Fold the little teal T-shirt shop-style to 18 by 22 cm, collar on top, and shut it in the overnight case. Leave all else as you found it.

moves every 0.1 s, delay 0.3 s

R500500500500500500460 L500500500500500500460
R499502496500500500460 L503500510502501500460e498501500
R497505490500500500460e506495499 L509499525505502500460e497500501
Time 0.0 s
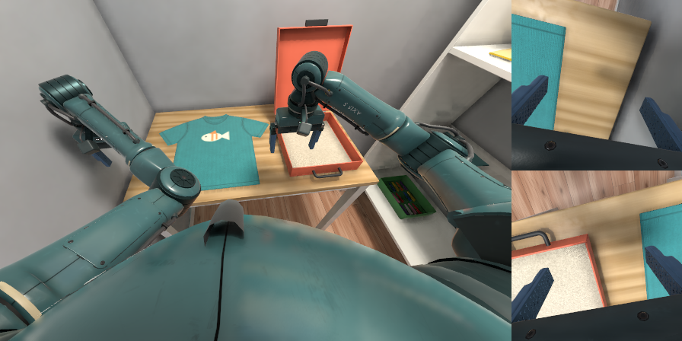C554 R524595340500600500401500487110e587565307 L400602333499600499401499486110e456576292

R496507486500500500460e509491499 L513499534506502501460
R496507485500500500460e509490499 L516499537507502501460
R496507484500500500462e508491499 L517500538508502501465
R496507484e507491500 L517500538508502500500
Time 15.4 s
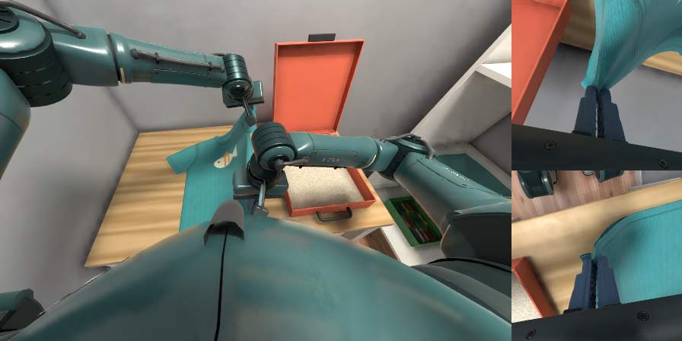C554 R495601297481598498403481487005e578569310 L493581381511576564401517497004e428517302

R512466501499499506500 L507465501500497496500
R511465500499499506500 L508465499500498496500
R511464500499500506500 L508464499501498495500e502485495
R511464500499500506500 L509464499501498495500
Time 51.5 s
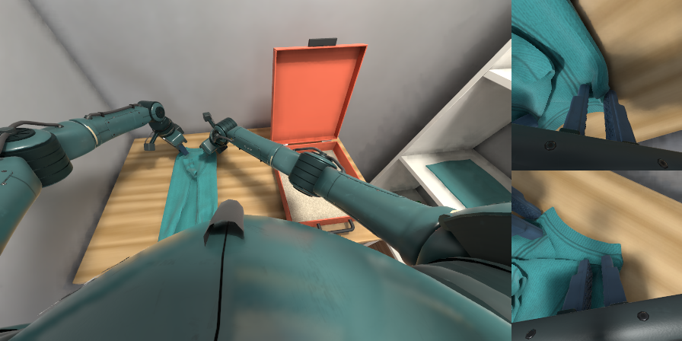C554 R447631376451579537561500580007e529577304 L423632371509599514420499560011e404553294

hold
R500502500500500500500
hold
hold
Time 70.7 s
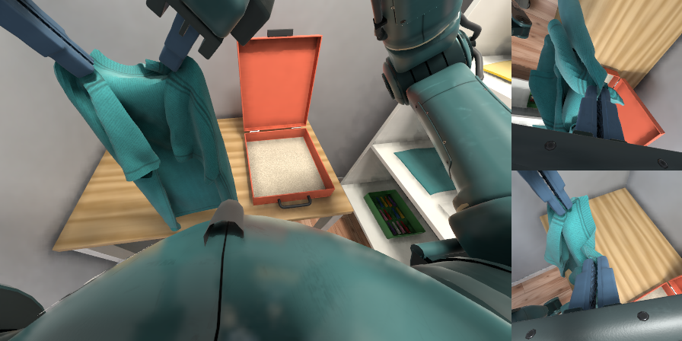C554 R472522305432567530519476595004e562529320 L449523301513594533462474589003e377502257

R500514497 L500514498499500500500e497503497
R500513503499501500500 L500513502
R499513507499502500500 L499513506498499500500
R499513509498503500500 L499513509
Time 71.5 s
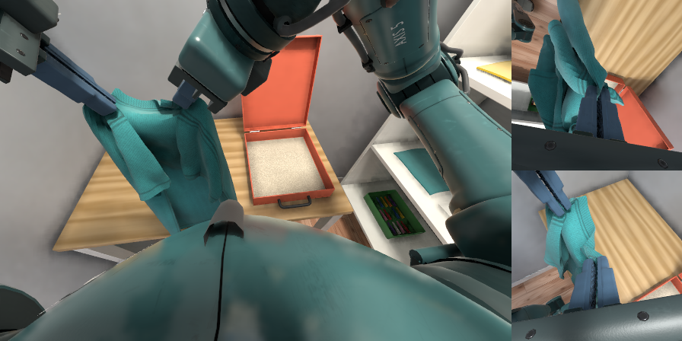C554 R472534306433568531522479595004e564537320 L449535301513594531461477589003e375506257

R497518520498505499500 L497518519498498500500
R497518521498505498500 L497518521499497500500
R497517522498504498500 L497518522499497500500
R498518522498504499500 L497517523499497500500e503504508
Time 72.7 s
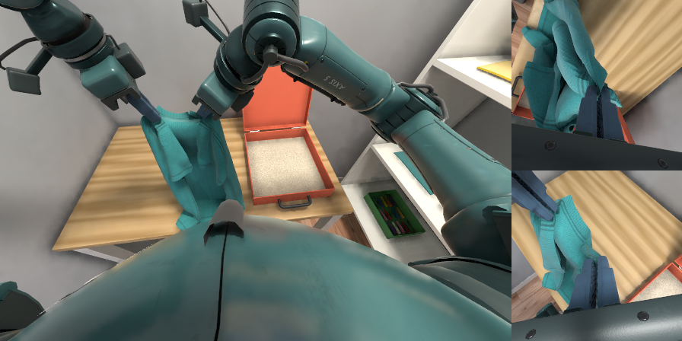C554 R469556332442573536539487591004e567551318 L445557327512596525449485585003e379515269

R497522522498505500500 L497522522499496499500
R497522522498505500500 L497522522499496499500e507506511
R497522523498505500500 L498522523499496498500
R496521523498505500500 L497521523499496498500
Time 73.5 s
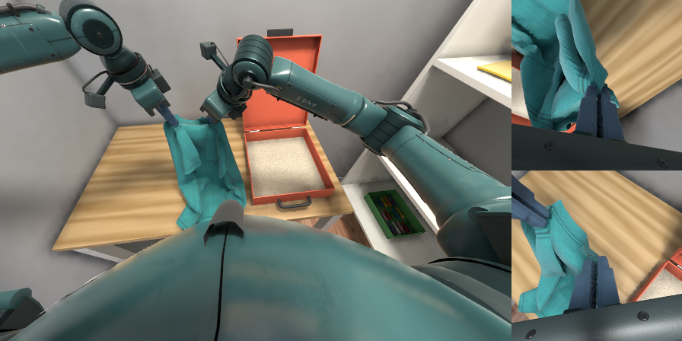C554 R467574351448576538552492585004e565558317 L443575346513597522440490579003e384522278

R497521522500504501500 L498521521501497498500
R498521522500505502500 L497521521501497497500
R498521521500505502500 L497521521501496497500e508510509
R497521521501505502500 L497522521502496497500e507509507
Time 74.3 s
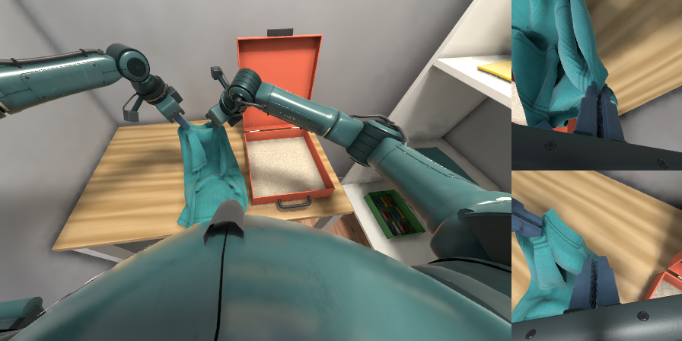C554 R464592369450575544563496578004e559565315 L440593364518595526431493573003e390531286

R500513511501503502500 L499513513
L500504505501499499500
R500499500 L500499500
hold
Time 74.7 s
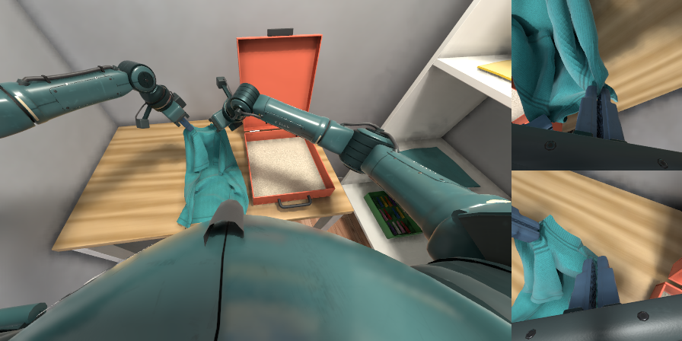C554 R464600376450572548567497574004e557569314 L439600371522593530428494570003e393537288

hold
hold
L500500500
hold
hold
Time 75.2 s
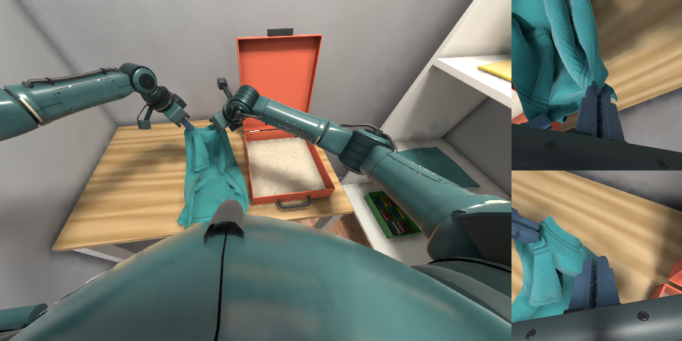C554 R464600376450572549568497574004e557569314 L439600371522593530428494569003e393537288

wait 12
R496509507500503501500 L496509507500498498500
R493517515499506501500 L493518514501497496500
R492522518499507502500 L492523518501497495500
R493519517499507502500 L492520517502497496500
R494519516500506501500 L493519515502496496500
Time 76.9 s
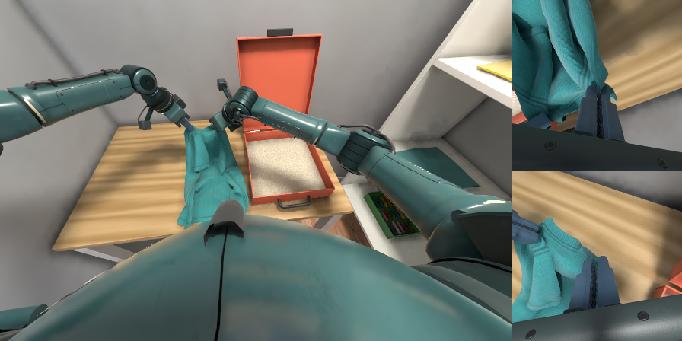C554 R462603379452572550571498571004e554570313 L438604374524592531426496568003e394540289

R493519516500506501500 L492520514503496496500
R493520514501505501500 L493520514503497497500
R494520513501504501500 L493520513504497497500
R495520512501504501500 L494519513504497497500
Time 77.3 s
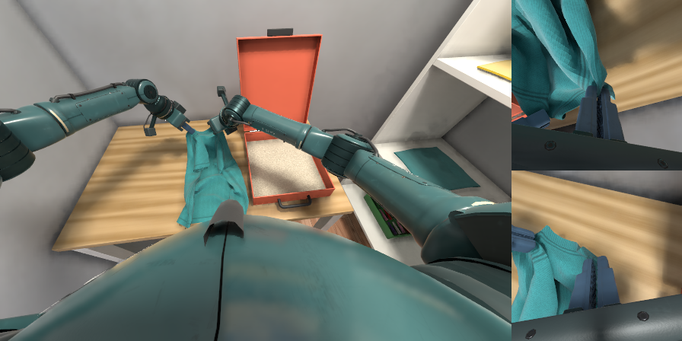C554 R459612386455571554577500563004e545571312 L434613381528589535423499564003e397547291

R494519511501504500500 L494519512503497498500
R494518511501503500500 L495517512503498498500e513510504
R495517511501502500500 L496516510503498498500
R497511507 L497511506
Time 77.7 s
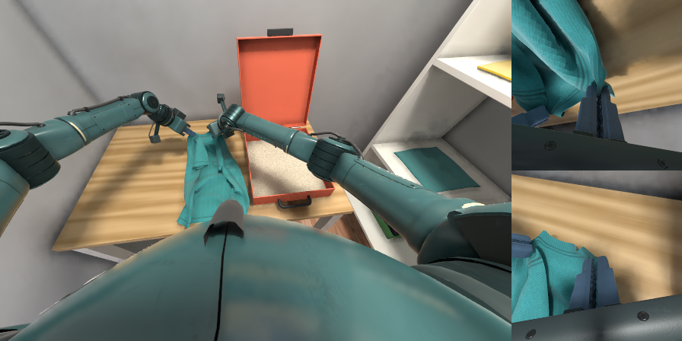C554 R456621391458570557581500559004e537572310 L432621386530586540421499561003e402554292

hold
hold
hold
hold
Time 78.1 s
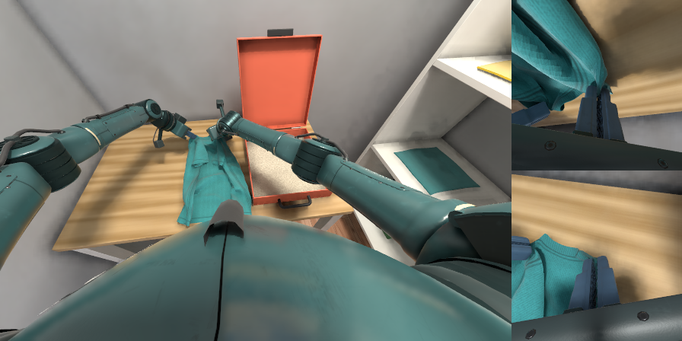C554 R455625394458570558581500558004e530570308 L431625388531585543420499560003e405557293

hold
R500500500500500500532 L499500500500500500533
hold
L500500500
R500500500
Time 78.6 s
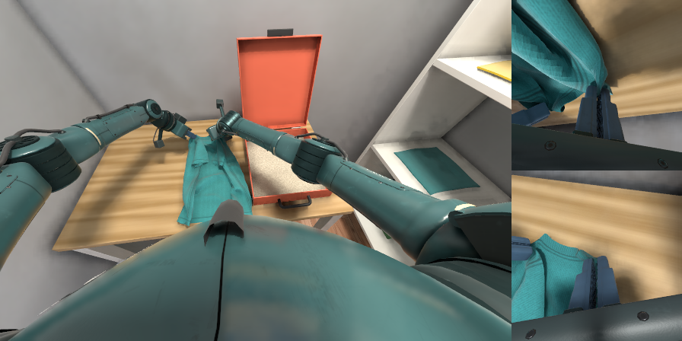C554 R455625394458570558581500558008e530570309 L431625388530585543420499560008e405557293

hold
hold
hold
hold
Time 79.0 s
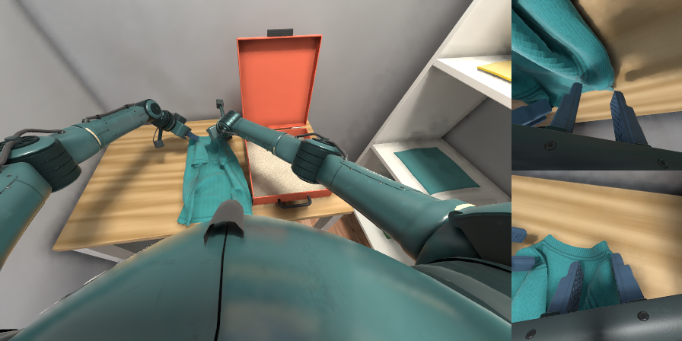C554 R455625394458570558581500558036e530570309 L431625388530585543420499560036e405557293

R500498500 L499498500
R502489498499500500500 L497489499498500501500
R504478496498500499500 L494478498497500503500
R506472495497500498500 L492472498496500503500
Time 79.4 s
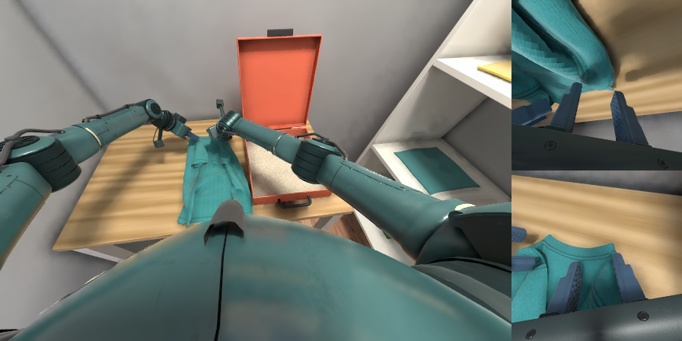C554 R455624394458570558581500558036e530570309 L431625388530585543420499560036e405557293

R505472495497500498500 L491473498495500503500
R504474495497500498500 L491473499495500503500
R503475496498500498500 L493475498496500504500
R503484498 L496484498
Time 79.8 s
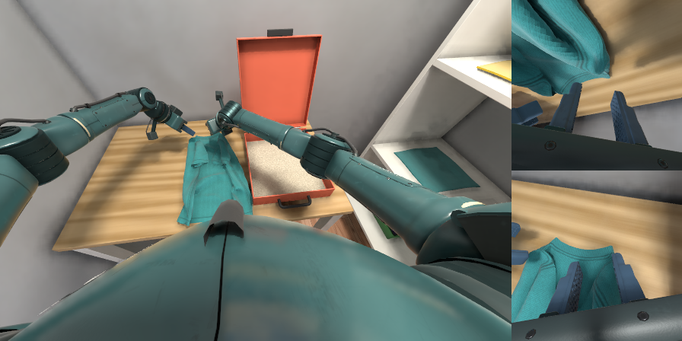C554 R457614392460573556581500558036e536568312 L428615388527588538420499560036e403550294

R501494499499500500500 L498494499
hold
hold
R507500484496503498500 L502500497499504501504
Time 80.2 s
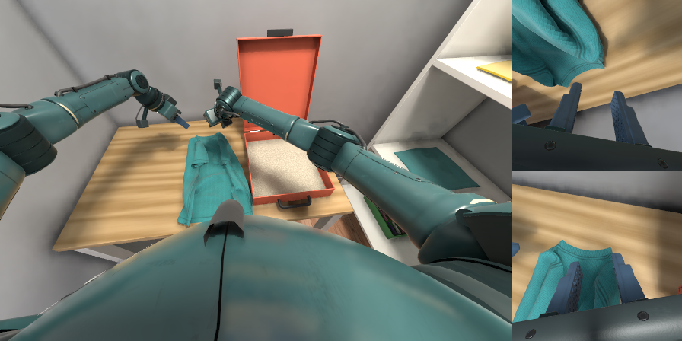C554 R458607391461574554581500558036e538566313 L426608387524591535420498560036e402546294

R513500468493506496500 L504500493498508502500
R517500460491507495500 L505500491497510502500
R517501459490506495500 L504500491497509502500
R516501459490506494500 L504501491498509503500
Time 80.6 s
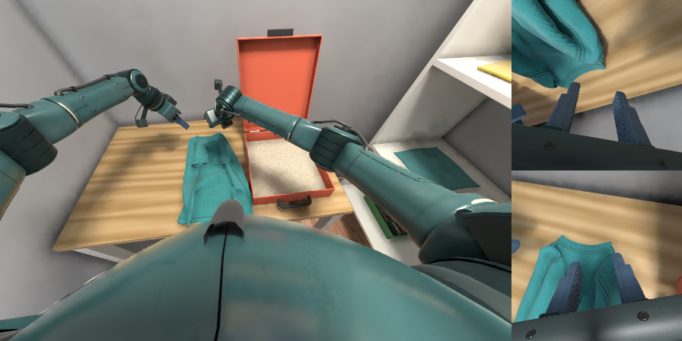C554 R461607384465578552584501555036e543567313 L426608386524591532423498564040e403546294

R515500459490507494500 L504501490498510503500e499496500
R515499459490507494500 L503501490498510503500e499495500
R516499459490507495500 L504501491497510502500
R516500460490507495500 L506502491497510502500
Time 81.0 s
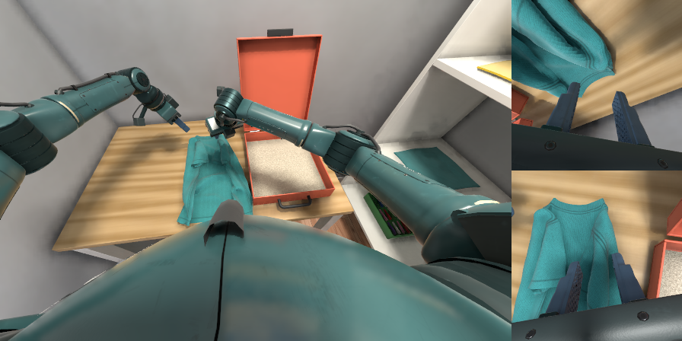C554 R468607368476586544588501547036e549570313 L428608382525593526433498574040e403545294

R516501460490507495500 L508502491498510502500
R515504459489507496500e504511494 L512503489499510503500
R513506459489507496500e504512493 L516505487499511503500
R512508459490507497500e506505497 L519506486498512503500
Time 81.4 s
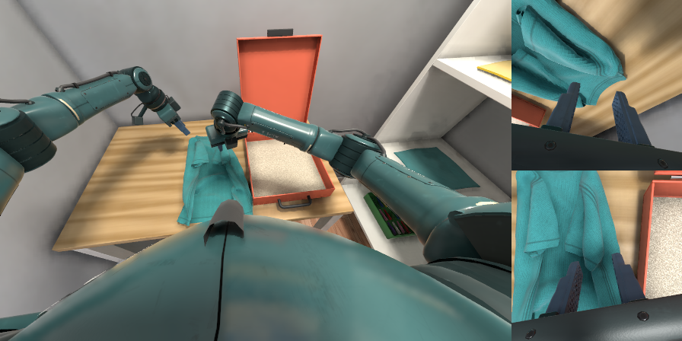C554 R475607349487594533593500537036e553572312 L431609377525595518446498584040e403545295

R511510459490507497500e509497502 L520508485498512503500
R511509459490507497500e509495503 L522508486499512503500
R511508460490506497500e508496502 L522508486499512503500
R512508460490506497500e509495502 L522508486499512503500
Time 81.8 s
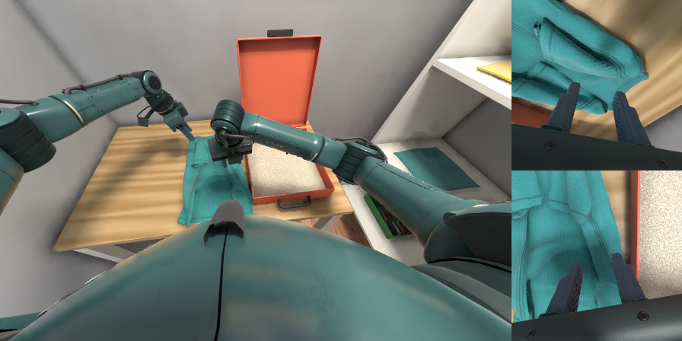C554 R480610334493597522596501528036e556574311 L438611372523596513459498591040e403545295

R512508459490507498500e509491504 L522508486499512503500
R511507460490507498500e508489505 L523507486499512502500
R509507462490506498500e505495502 L521506487499511502500
R506505476493504498500 L513505491499507502500
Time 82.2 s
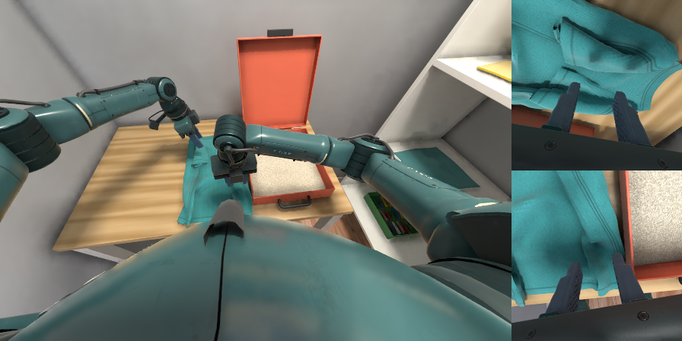C554 R485614315498600507598501518036e559572312 L448615366521598507478498597040e405545296

hold
R500500499
hold
R500501500500500500496 L501501500
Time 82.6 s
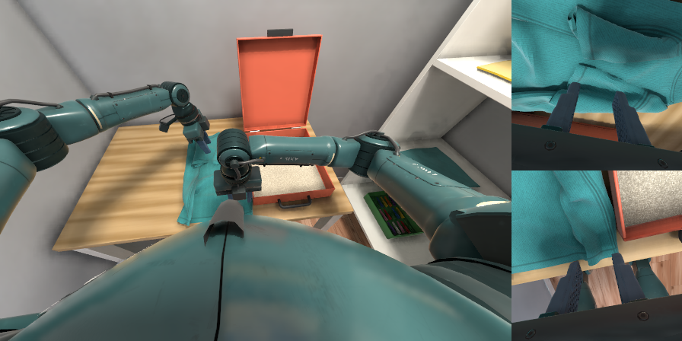C554 R488615307500600500599500513036e561571313 L453617363519598505486498599040e407546297

R501511498 L505508501500500504500
R503521496 L508517501499500508500
R504526495 L510521501499500510500
R504524496 L509521501499500509500
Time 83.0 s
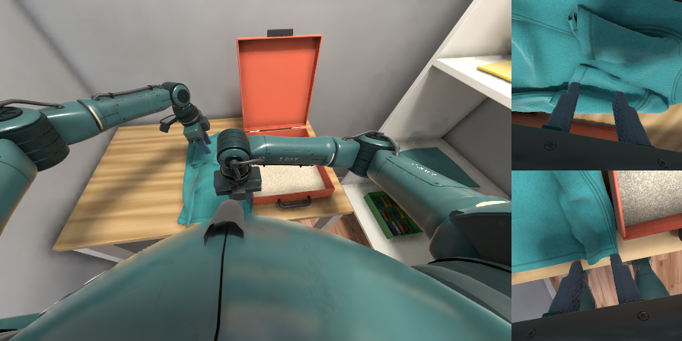C554 R488618306501600500599499513032e561571312 L454619363516599504486498599040e408546297

R503521497 L507519501499500506500
R502518498 L504518500499500504500
R501515499 L501516500
R500511498 L500512500
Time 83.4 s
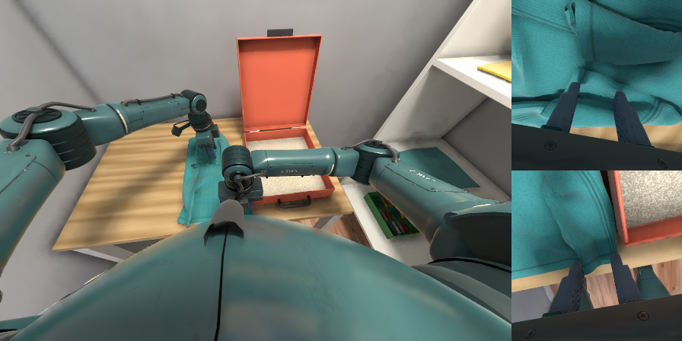C554 R489628305501600500599499513032e563575310 L457627363505600502486499599040e418549301

R500506499 L500507500
hold
L500500500
hold
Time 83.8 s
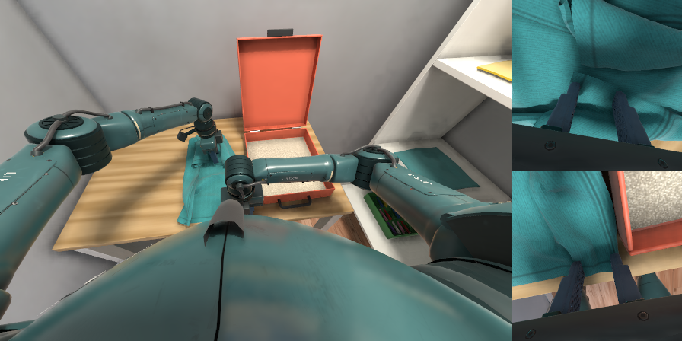C554 R489631304501600500599499513032e564577309 L457632363504600502486499599040e420552301

R500501500500500501500
R500501500500500505500
R500502500499500510500
R500502500498500513500
R500502501498500513500
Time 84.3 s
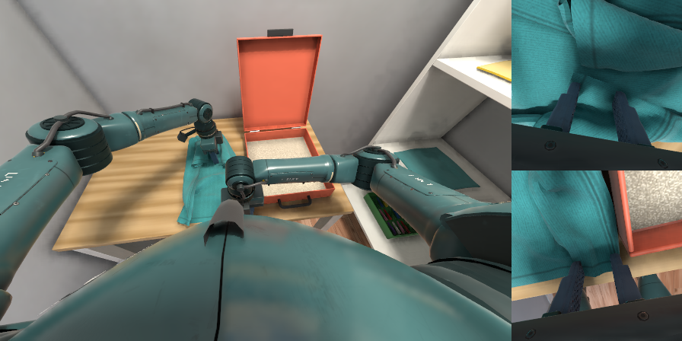C554 R489632304496600500599504513032e565578308 L457632363504600502486499599040e420552301

R500501501499500508500
R500501500500500503500
R500502500
hold
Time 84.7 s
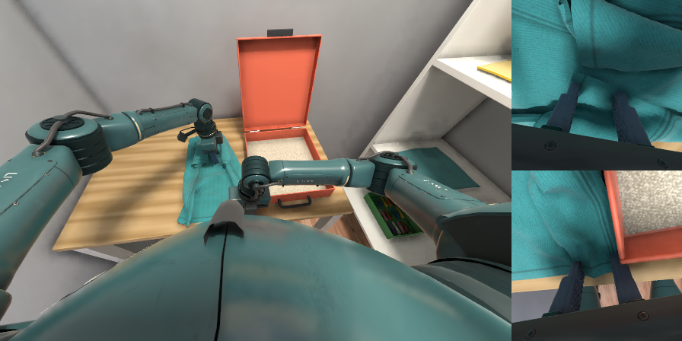C554 R489632305482598497598518513032e574579305 L457631363504600502486498599040e420552301

hold
R503502501499500504490 L499500503500500500490
R505502501499500507500 L499500505500500500490
R504502501499500506500 L500500504500500500492
R501502500500500502497
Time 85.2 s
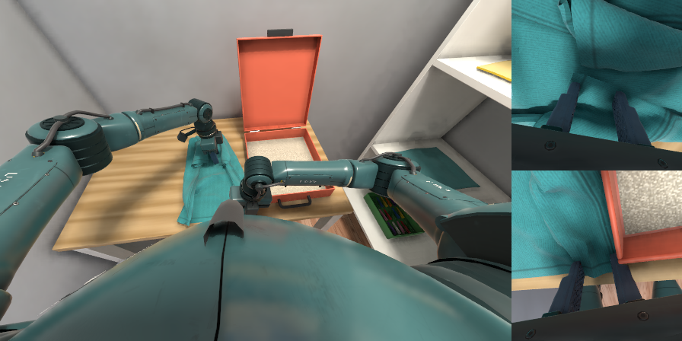C554 R489632305481598498597519513032e576579304 L457632363504600502486498599039e421552301

R500502500500500500500
hold
R500502500
hold
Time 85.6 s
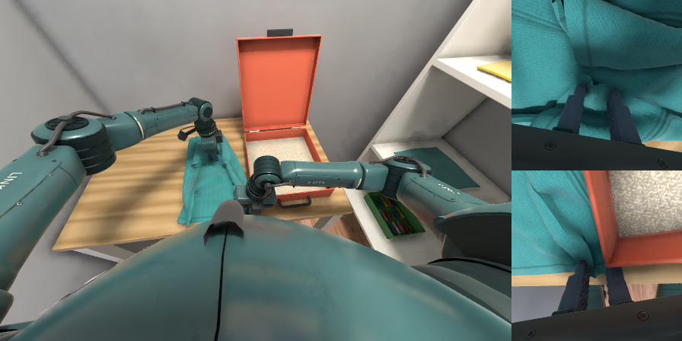C554 R491632305475597497596525513019e579579303 L457631365504600502486498599027e422553301

L499500501500500500504
R500502500500500500505
hold
L500501500500500500497
R500503500499500499497
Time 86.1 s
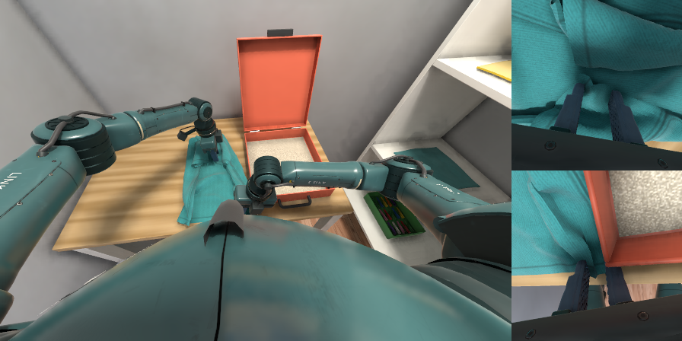C554 R491632305474597497596526513024e579579303 L457631365504600502486498599031e422553301

hold
R501503500500500500490 L500500500500500500490
R502502500500500503500 L500500503500500500490
R503501500499500505500 L499500505500499500496
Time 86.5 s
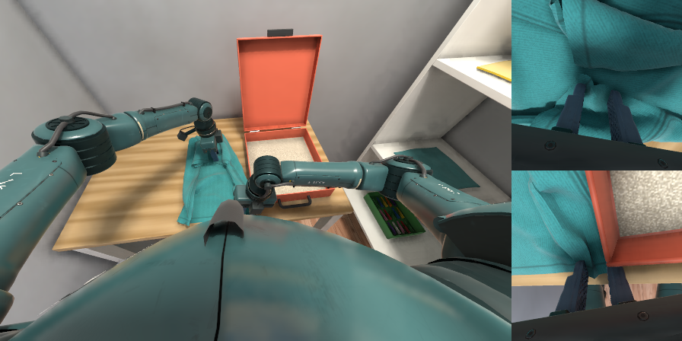C554 R491632305475597496596525513021e579579303 L457632365504600502486498599028e422553301

R503501500499500504500
hold
hold
hold
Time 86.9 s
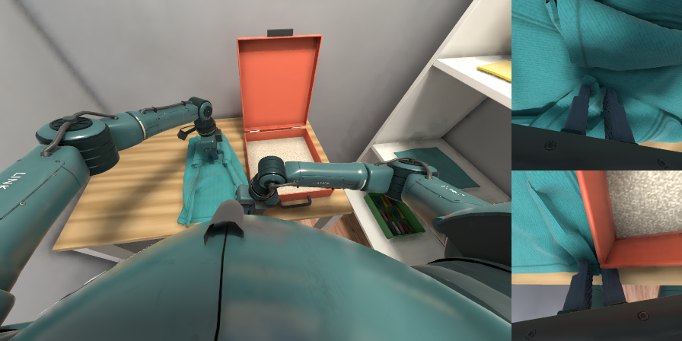C554 R491632305470595496594530513012e582579301 L457632366504600502485498599015e423553301

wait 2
R503503500500500498494 L499500503500500500492
R504504500500500496494 L499500505500500500492
R503503500500500497495 L500501504500501500495
R501502500
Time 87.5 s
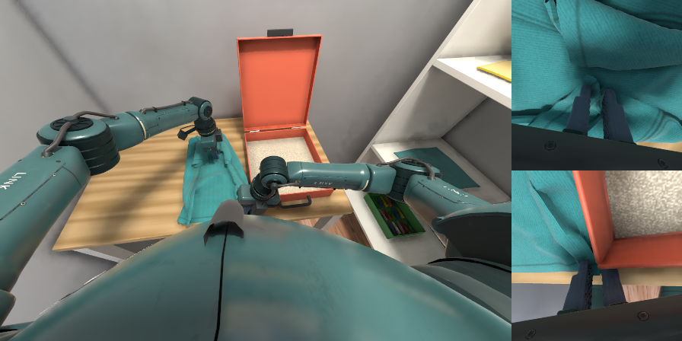C554 R492632305470595496594531513012e583579301 L457632366504600502486498599014e423553301

hold
R501502500500501499500 L500500500
hold
L500500500500499500490
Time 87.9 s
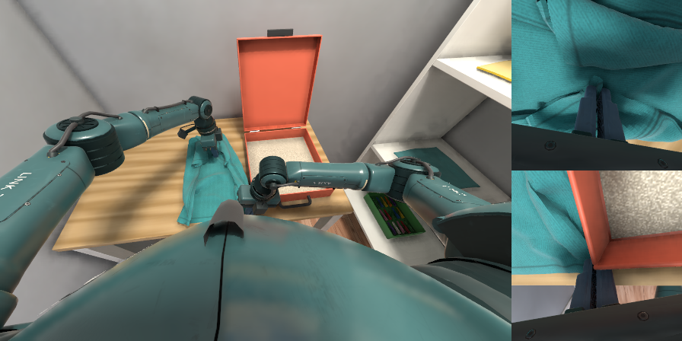C554 R493633305472596496595528513002e582579302 L457632367504600502486498599004e425554302

hold
L500501500500500500500
hold
hold
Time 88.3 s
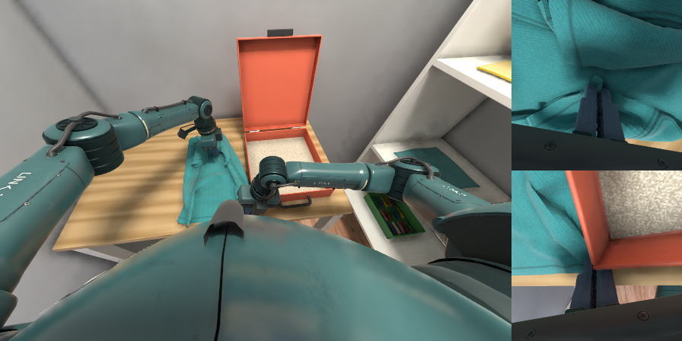C554 R493633305473596496595528512002e582579302 L457632367504600502486498599004e425553302

hold
R499496500500500498500 L500491503500502499500e500492502
R499490500 L500481506500505499500
R498485499500499498500 L500475508500506499500
R497485499500500498500 L501476507500506499500
R496485499500500498500 L500476507500506499500
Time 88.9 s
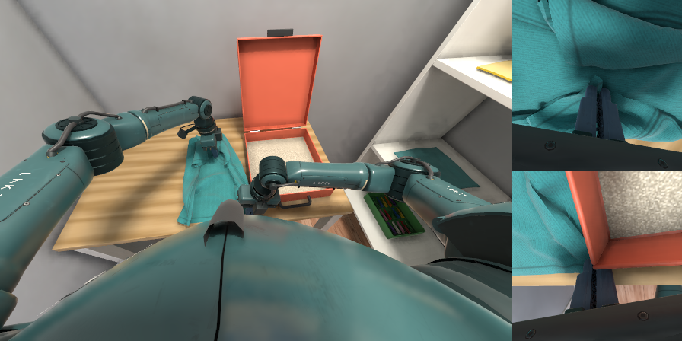C554 R493631305474596496596526512002e581579302 L456628368505600502489498599004e425551302

R495485500 L500477507500507499500
R494484500 L500476508500506499500
R493485500 L500477507500506500500
R493486500 L500477507500506500500
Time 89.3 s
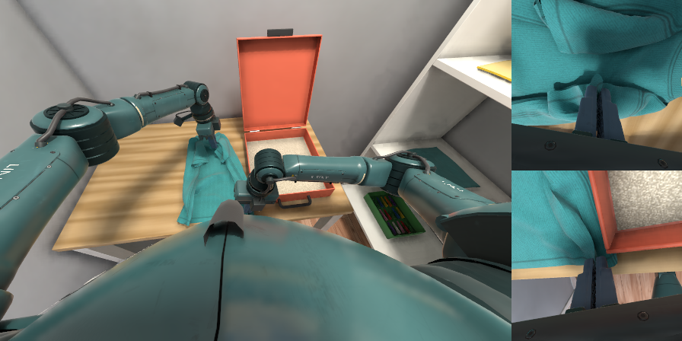C554 R491624305476597496596524513002e579576305 L457618371507600502498498600004e426547303

R493486500 L500477507500506500500
R492485499 L500477507500506499500
R493486499 L500480506500506499500
R496492499 L500487504
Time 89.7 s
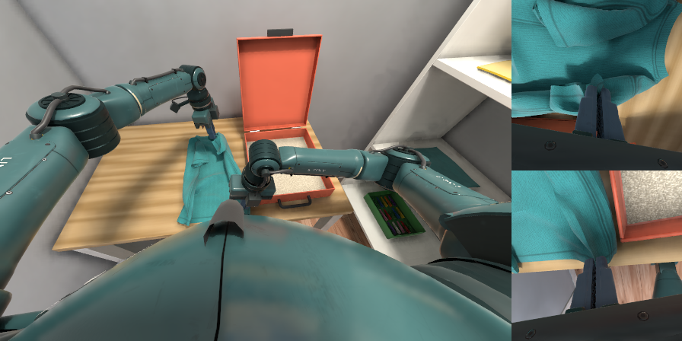C554 R488618305476597496596524513002e575575307 L456608374507600501506498600004e429543304

hold
R500500501
hold
hold
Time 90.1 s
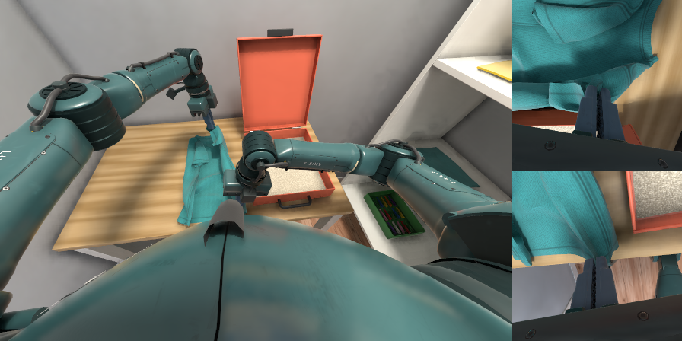C554 R486614304476597496596524513002e573573309 L457603376508600501512498599004e431541305

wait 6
L500500500500501500500
hold
hold
hold
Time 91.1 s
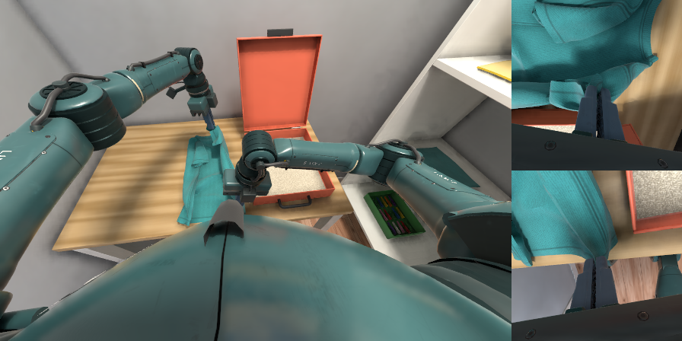C554 R486614305476597496596524513002e573573309 L457603376508600501512498599004e431541304

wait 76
R499490499501499501500 L498489501500504503500
R497480498501498503500 L497477502501509507500
R496475497501497505500 L496471501501512508500
R495475496500497505500 L495473500501512508500
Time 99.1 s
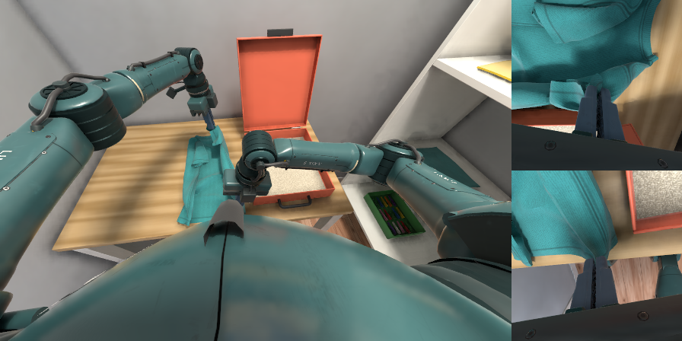C554 R486614305476597496596524513002e573573309 L456602376508600501513498599004e432540305

R494475497500497505500 L493473501501511508500e504480500
R493475497501497505500 L492472500501511508500
R493475497501497505500 L492471500501511508500
R493475497500497505500 L490471500500510508500
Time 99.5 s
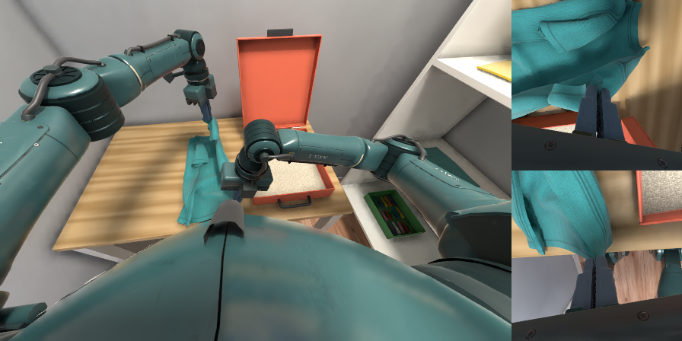C554 R484603303469595496594531517002e573570311 L454590376495600502530500595004e434533305

R493475497500497505500 L489472501501510508500
R492474497500497505500 L489472501501510507500
R492474496501497505500 L489472501501510507500
R491473497501497505500 L488471501501510507500
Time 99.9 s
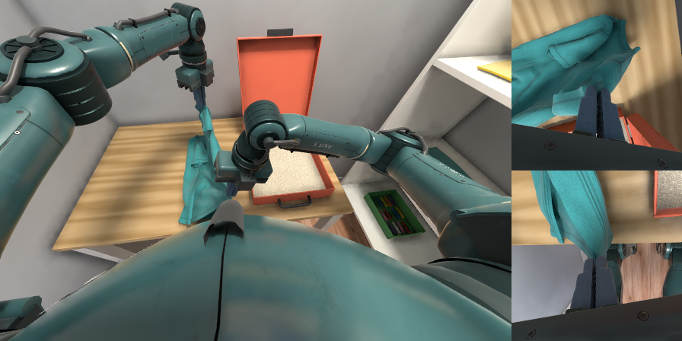C554 R482593302463593496591537521002e571567313 L451579377486599504542503591004e434525304

R491473497500497505500 L488471501501510507500
R490473496500497505500 L488471501501509507500
R489473495500497506500 L487471501501509507500
R488473495500497506500 L485470500501509507500
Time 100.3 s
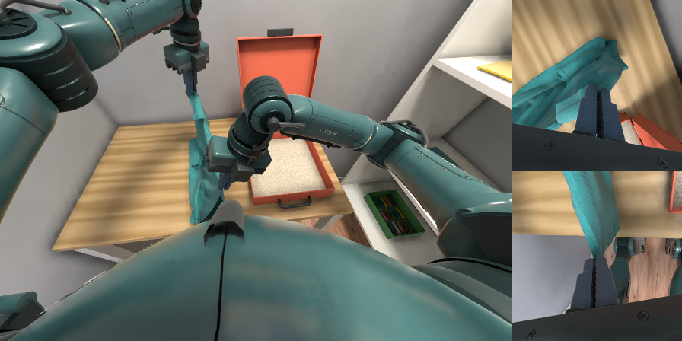C554 R478582301457590495587543525002e568563315 L446567377477597509555506584004e433519303

R486471496500498506500 L484470499501509507500
R485470498500499506500 L483470497500509507500e490480491
R485470499499499506500 L482470496500509507500e488481490
R484470498499499506500 L481469495500509507500e487482490
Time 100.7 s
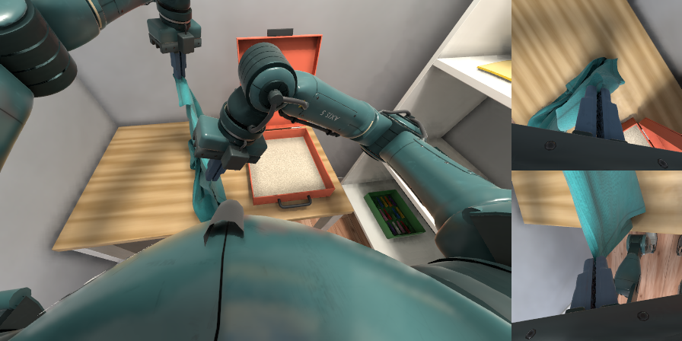C554 R473571299450586493582550529002e564559317 L440555377468594513564511576004e431513301

R483471497500499506500 L480471495500509506500e487484491
R483470498500499506500 L479471496500508506500
R483471498500500506500 L480471496500508506500
R482472497500500506500 L481472496500507506500
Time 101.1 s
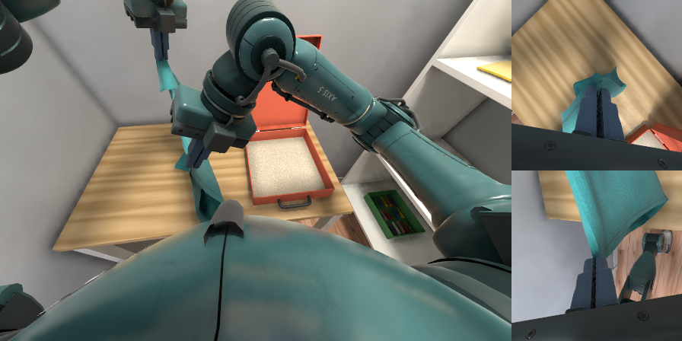C554 R467559298443582492577556529002e557554319 L433543375461590518572517567004e426506297

R482474496500499506500 L481474495500507506500
R483475496500499505500 L481476496500506505500
R484477496500499505500 L481477497500506505500
R484479497500500505500 L482479497500506504500
